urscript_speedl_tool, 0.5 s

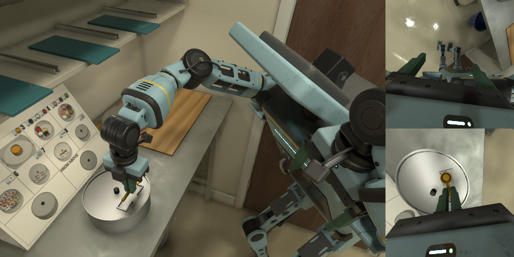R -158 616 487, 0 100 0, 93 0 -37, 7. L 231 376 297, -7 98 20, -28 -21 94, 110. Base. Camera 1582, 2 63 78, 100 -4 0

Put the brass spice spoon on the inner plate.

speedl(in_tool([-0.008, -0.001, 0.019, 0.00, 0.00, 0.02]), a=5) # right
rq_move(255) # right
speedl(in_tool([0.000, 0.000, 0.000, 0.00, 0.00, 0.00]), a=5) # left
rq_move(0) # left
set_base([0.000, 0.000, 0.000])
